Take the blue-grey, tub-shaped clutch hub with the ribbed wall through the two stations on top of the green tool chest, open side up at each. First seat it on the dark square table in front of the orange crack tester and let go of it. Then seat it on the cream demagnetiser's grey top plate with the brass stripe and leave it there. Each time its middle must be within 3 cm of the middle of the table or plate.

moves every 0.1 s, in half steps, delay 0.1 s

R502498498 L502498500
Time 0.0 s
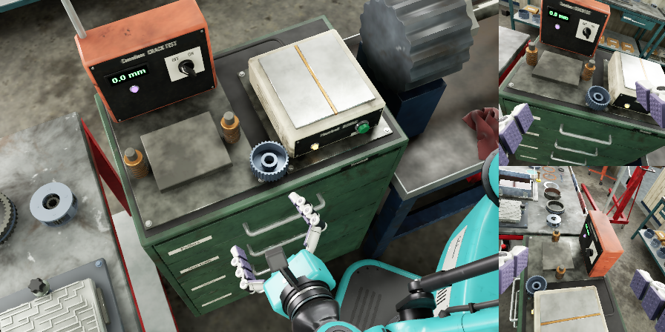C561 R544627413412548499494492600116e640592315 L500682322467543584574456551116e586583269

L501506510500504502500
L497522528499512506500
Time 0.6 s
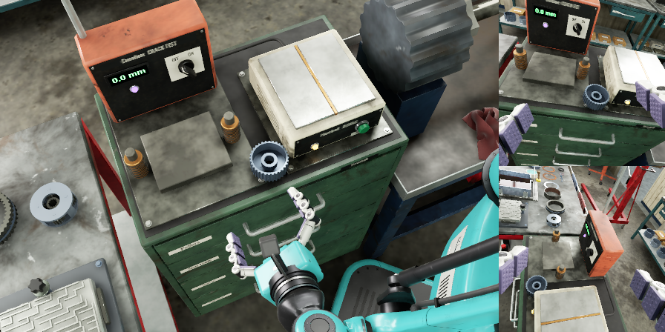C561 R544627413412548499494492600116e640592315 L498690331478542588584462540116e567586271

L491556565494546518500
L492554561494546518500
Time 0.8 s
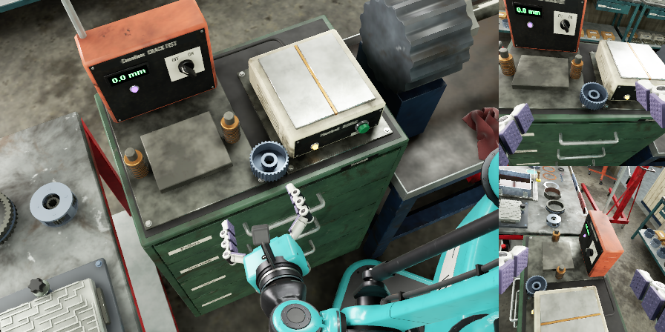C561 R544627413412548499494492600116e640592315 L497694337487542590590467529116e556590273

L492550559494546518500
L492550558494548518500
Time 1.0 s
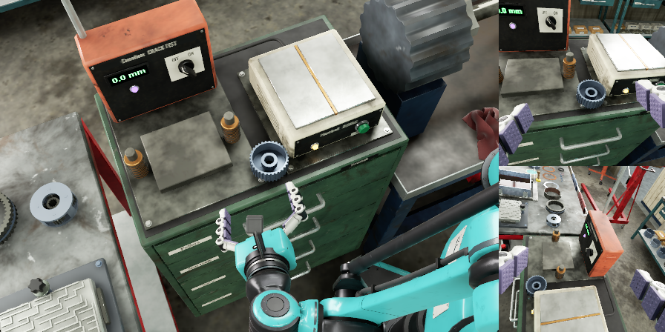C561 R544627413412548499494492600116e640592315 L496698340494543590593470521116e553591275

L492548556494548518500
L494548556494548518500
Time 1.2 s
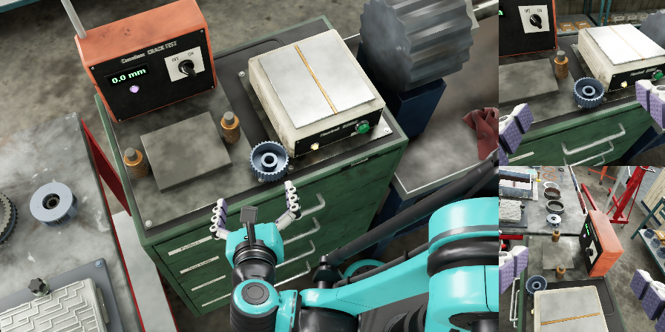C561 R544627413412548499494492600116e640592315 L495702345503544590596475509116e546595277

L495546554496546518500
L496548556496546520500
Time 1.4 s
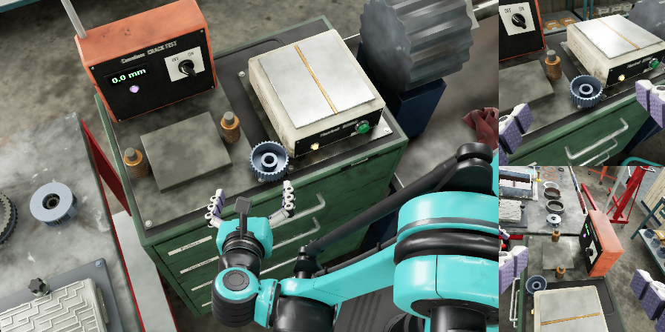C561 R544627413412548499494492600116e640592315 L495706350513546588598480497116e541599280

L496550556496546520500
L496552556494546519500
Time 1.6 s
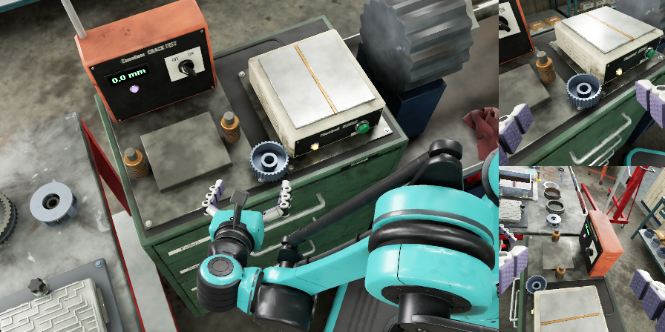C561 R544627413412548499494492600116e640592315 L494710354521548585598485485116e536602284

L496554560494546518500
L498558562494546518500
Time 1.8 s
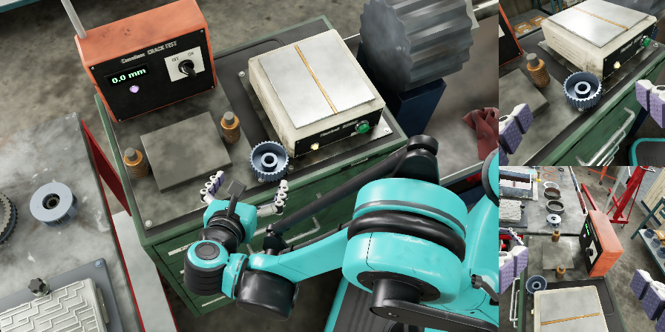C561 R544627413412548499494492600116e640592315 L494714358529550581596490472116e533606287

L501562566494546518500
L507570571496544518500
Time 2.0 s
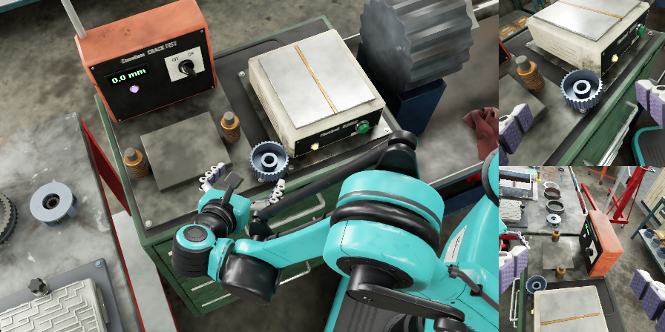C561 R544627413412548499494492600116e640592315 L493719364537553576592494460116e529611291

L511570569496536516500
L518564562497526512500
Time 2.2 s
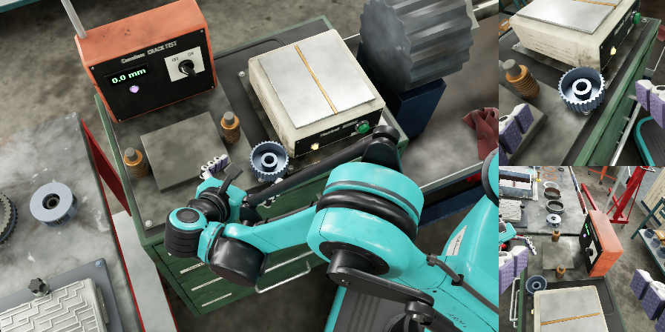C561 R544627413412548499494492600116e640592315 L493725369543556571586497449116e527616296

L516546544
L514526524
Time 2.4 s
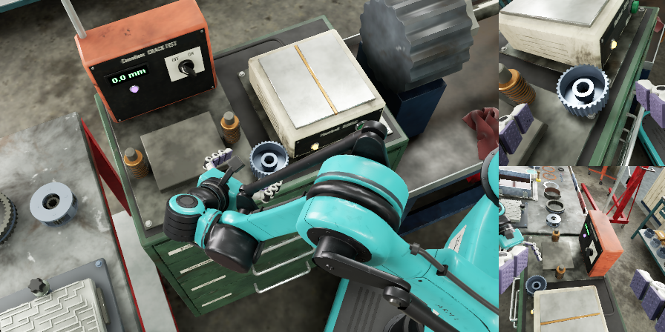C561 R544627414412548499494492600116e640592315 L495730374547558567582499443116e525621301

hold
hold
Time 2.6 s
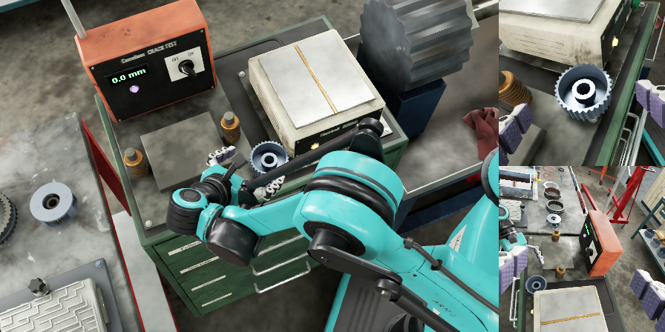C561 R544627414412548499494493600116e640592315 L496732376547558566582500442116e524623303

hold
hold
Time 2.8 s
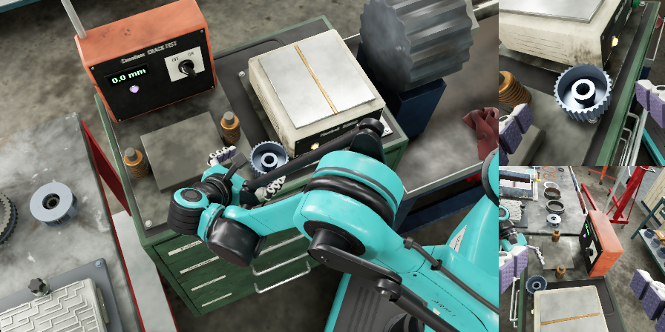C561 R544627414412548499494493600116e640592315 L496733376547558566582500442116e524624304

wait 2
L500494498
L500494496
hold
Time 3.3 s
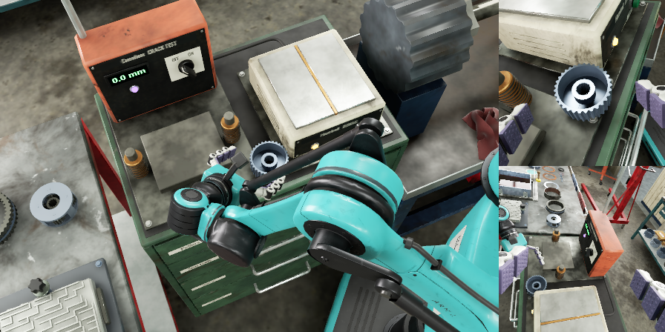C561 R544627414412548499494493600116e640592315 L496733376547558566582500442116e524624304

hold
L502496498
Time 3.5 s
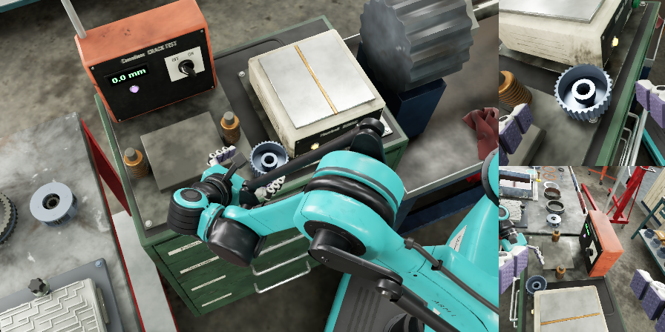C561 R544627414412548499494493600116e640592315 L496732376547558566582500442116e524623304

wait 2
L513516515
L523536530
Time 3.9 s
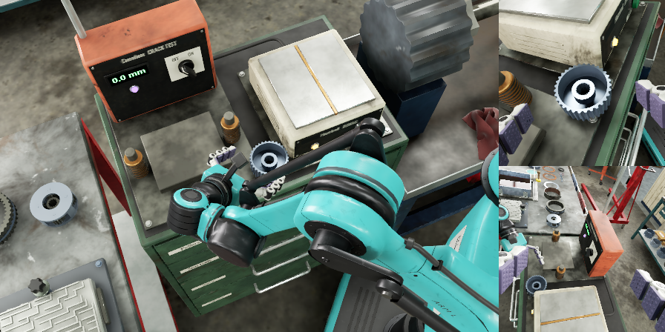C561 R544627413412548499494492600116e640592315 L496733376547558566582500443116e524623304

L536556546
L539562550
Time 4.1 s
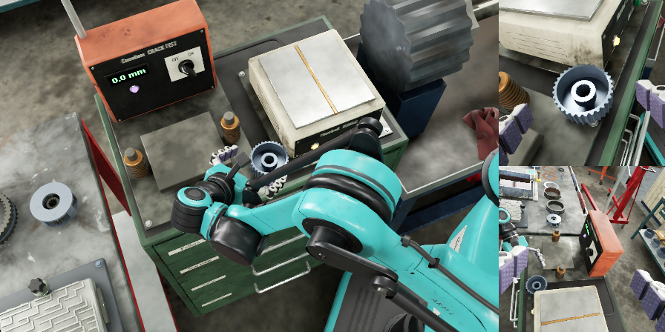C561 R544627413412548499494492600116e640592315 L498737380547558566582500442116e524627307

L536558546
L530546537
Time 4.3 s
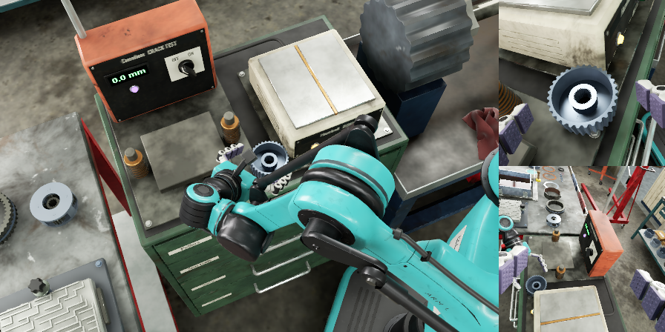C561 R544627414412548499494493600116e640592315 L501742384547558566582500442116e523630310

L520528524
hold
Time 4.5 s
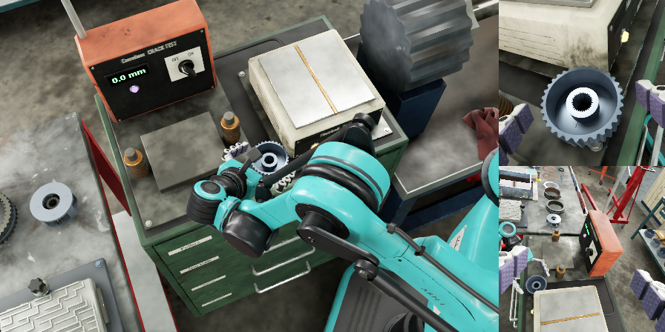C561 R544627414412548499494493600116e640592315 L503745386547558566582500442116e523632311

hold
L502498498500500500462
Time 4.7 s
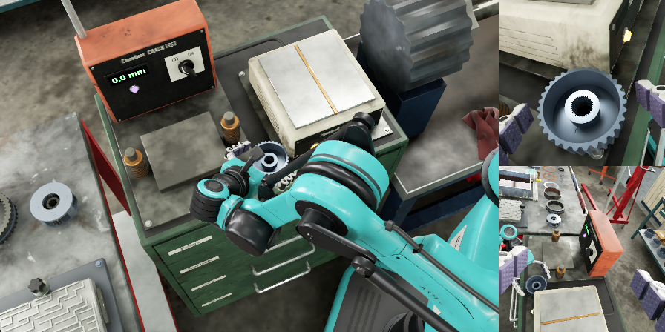C561 R544627414412548499494493600116e640592315 L503746387547558566582500442116e523634313

hold
hold
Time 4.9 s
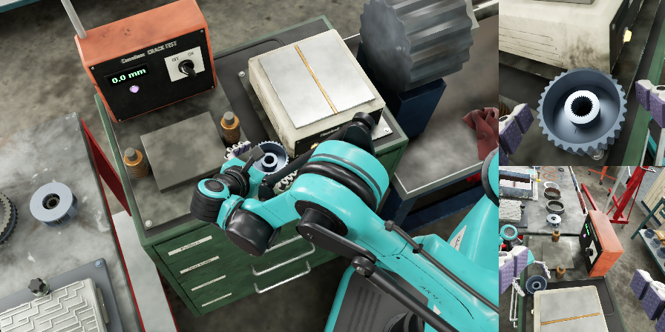C561 R544627414412548499494493600116e640592315 L503746387547558566582500442105e523634313

hold
hold
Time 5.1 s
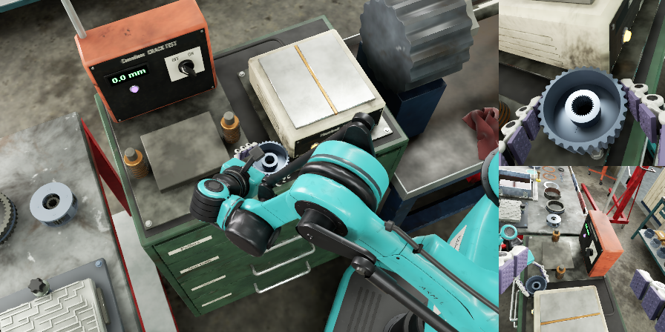C561 R544627414412548499494493600116e640592315 L503746387547558566582500442088e523634313

L502498498
L500494498
L499478494
L495458487
